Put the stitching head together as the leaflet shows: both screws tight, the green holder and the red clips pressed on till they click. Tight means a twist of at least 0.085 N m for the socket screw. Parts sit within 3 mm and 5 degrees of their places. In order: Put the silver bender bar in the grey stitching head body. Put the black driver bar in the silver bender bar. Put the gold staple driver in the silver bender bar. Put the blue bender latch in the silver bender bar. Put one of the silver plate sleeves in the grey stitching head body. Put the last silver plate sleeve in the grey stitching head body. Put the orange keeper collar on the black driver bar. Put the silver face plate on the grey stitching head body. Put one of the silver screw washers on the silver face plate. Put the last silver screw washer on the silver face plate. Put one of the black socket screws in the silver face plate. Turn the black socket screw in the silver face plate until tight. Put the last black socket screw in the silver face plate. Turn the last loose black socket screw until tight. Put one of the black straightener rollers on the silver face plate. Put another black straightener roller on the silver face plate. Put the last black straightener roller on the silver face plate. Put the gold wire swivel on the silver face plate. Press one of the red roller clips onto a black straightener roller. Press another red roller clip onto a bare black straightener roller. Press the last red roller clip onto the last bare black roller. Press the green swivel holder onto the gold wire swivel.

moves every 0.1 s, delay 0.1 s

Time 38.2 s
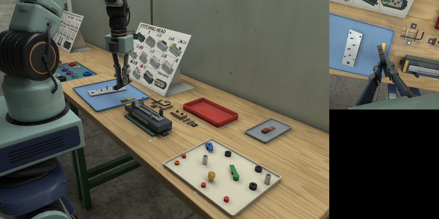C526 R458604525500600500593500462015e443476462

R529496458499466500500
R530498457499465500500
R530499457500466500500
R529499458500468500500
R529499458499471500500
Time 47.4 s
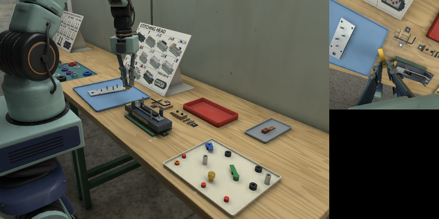C526 R465603518504600496598496482015e446474458

R517499468500466503500
R518499467501466502500
R518500466501469502500
R517501467500473502500
R514503476500481501500
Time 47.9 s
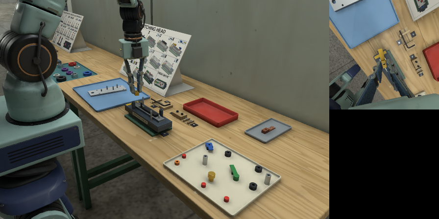C526 R474603501501600499590500544015e453469443

R510506484500488500500
R504508492500494500500
R501508498
hold
R500501500
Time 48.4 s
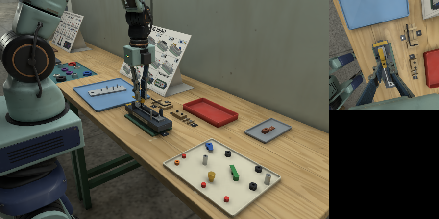C526 R478606493500600500579500561015e457469439

R500500500
R500500500500499500500
hold
hold
hold
R500500500501500498500
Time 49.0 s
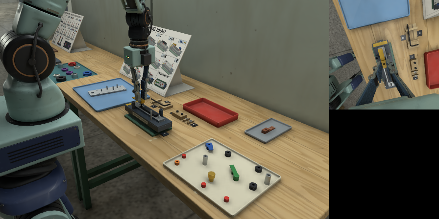C526 R478606493500600500578500562015e457469440

R500500500502500497500
R499500500503500496500
R499500500503500496500
R500502500
R501505500
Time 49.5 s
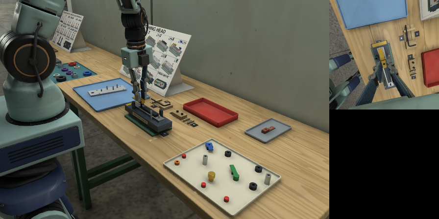C526 R478606493505600503578494562015e454468439

R501509500
R500511500
R500510500
R500508500
hold
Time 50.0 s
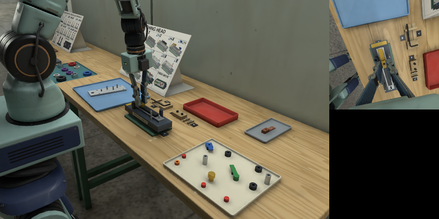C526 R478611493506600504578493562015e456470442

hold
hold
R500500500500499500514
R500500500500499500508
hold
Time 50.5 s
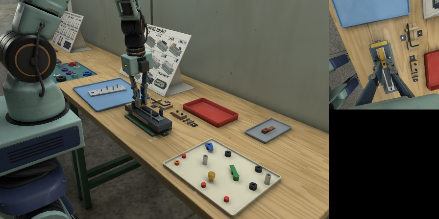C526 R478612493506600504578493562017e456470443

hold
hold
hold
R500493500
R502485498500501500511
R511481490501502500500
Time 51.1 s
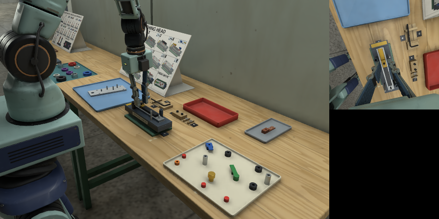C526 R478609493506600504578493562023e455468440

R521483481501504501500
R532489473502507501500
R539496467503509502500
R541500464504511503500
R541500465504512502500
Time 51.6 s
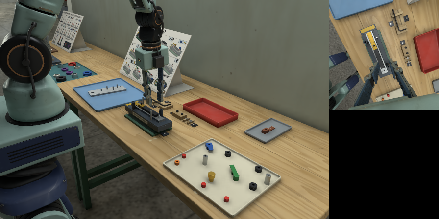C526 R494604480504600507585493552034e457466430

R541501466504512502500
R542501466504513503500
R542501466504513503500
R542501466503513503500
R541503466503513503500
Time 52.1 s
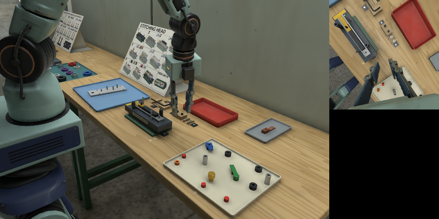C526 R519604459500599515596495527034e469470414

R539507467503511503500
R535514471503510503500
R529520475502508502500
R519524484501506501500
R510524493501504500500
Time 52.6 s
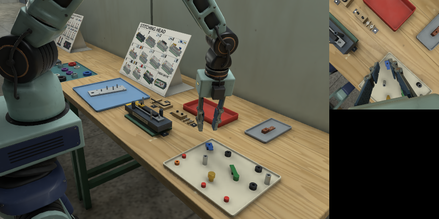C526 R536611444498598520599500511034e480478406

R503518498
R501511499
R499505500
hold
hold
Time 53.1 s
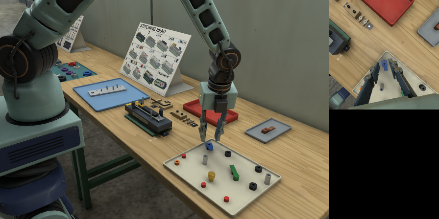C526 R537618443498598521600500509034e485484404

R500499500500501500500
hold
hold
hold
R500507500
R500513499500499500500
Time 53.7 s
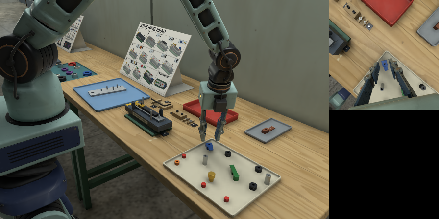C526 R537618443498598521600500508034e485484404

R499513499
R499509500
hold
R500501500
R500500500500500500482
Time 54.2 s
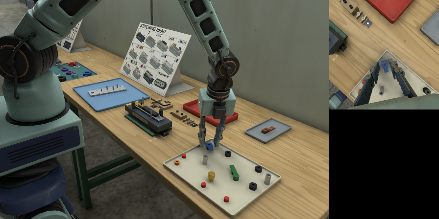C526 R537623443498598521600500509034e488487404

hold
hold
hold
hold
hold
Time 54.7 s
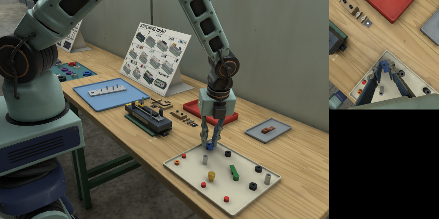C526 R537623443498598521600500509019e488487404

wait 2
R500490500
R500480500500503500500
R497471502498513502500
R492468505496524504500
R488472509495530504500
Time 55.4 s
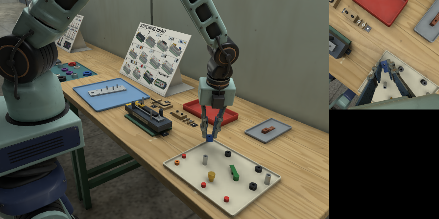C526 R536614444499598519600502495019e483481406

R486478510495532503500
R485484511495531503500
R484488512496531503500
R483492512496532502500
R483494511496532501500
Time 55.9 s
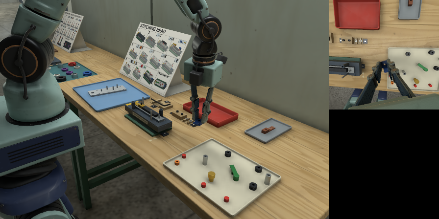C526 R528604449503599510579504438019e469471420

R483495511497531500500
R483497510497531500500
R482498511497532500500
R483499512497532499500
R483500512497532499500
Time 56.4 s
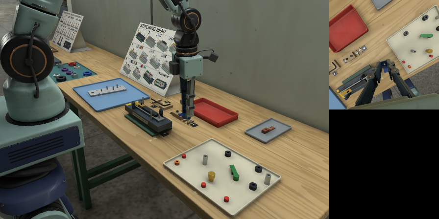C526 R518602455506600501529499404019e459467431

R482500512498532498500
R481500512498532497500
R481500512498531496500
R481500513498531496500
R480500515499532496500
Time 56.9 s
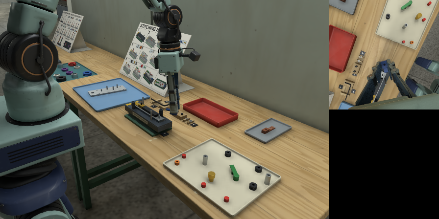C526 R508602461510599492470496405019e449466441

R478501517499532495500
R476502517499530495500
R480505513499524495500
R486509509500518496500
R493511505500510498500
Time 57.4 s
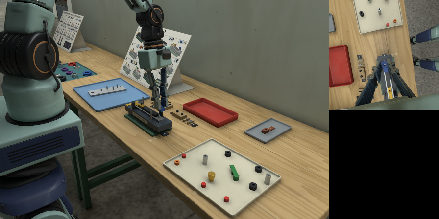C526 R495604470513598484424500436019e438468453

R498510501
R500506499
hold
R500500500501501500500
hold
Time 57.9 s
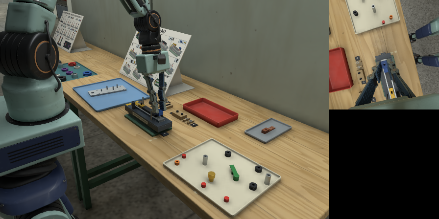C526 R495607470513598484422500438019e438470455

R500500500500500500500
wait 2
R500500500499500499500
R501501500498500499500
R500502500
R500504500
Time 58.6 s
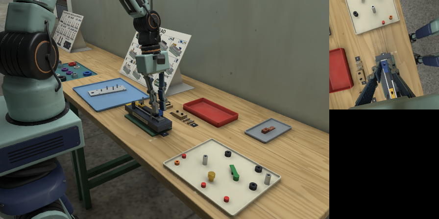C526 R495607470514597482421500438019e438470456

R500506499
R499507499
R499506500
R500505500
hold
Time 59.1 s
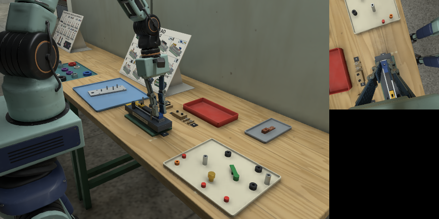C526 R495610470514597482422500438019e439472458

R500501500
hold
hold
R500501500500500500515
R500501500500500500508
hold
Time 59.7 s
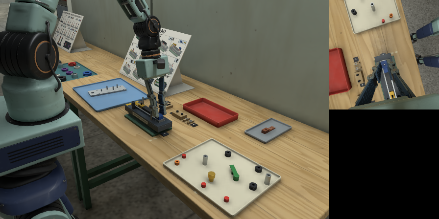C526 R495611470514597482421500438021e439472459

hold
hold
hold
R500493500
R502485498500500500506
R509483489500497501500
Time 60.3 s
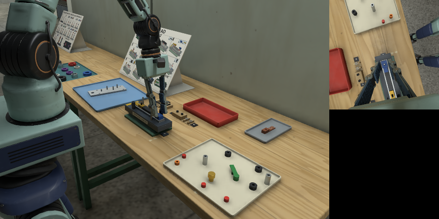C526 R495609470514597482422500438028e439472458

R517485478501494502500
R523492468501491504500
R527497463502488505500
R529500461503486505500
R529499460503484505500
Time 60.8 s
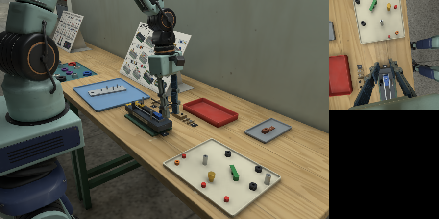C526 R508604452510599488435497424034e448467444

R530499460503483505500
R531499458503482505500
R530502459503483505500
R528506461504484504500
R525512465503487503500
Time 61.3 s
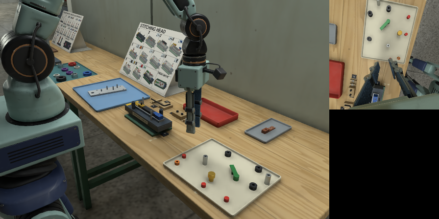C526 R523604432503600495460497409034e461468432

R521518469502489502500
R513521481502492501500
R507520491501495501500
R503515497
R500510499
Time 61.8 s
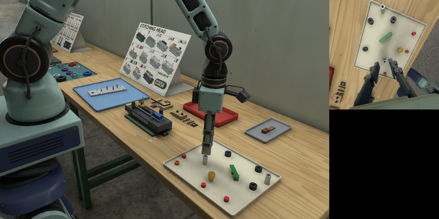C526 R532614421499600500475500403034e475476423

R499504500500500499500
hold
hold
R500500500
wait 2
R500508500
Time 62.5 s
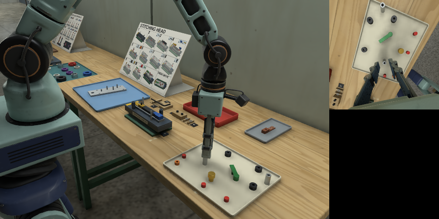C526 R531616421500600500475500403034e476477423

R499514500
R499514500
R500509500
R500504500
hold
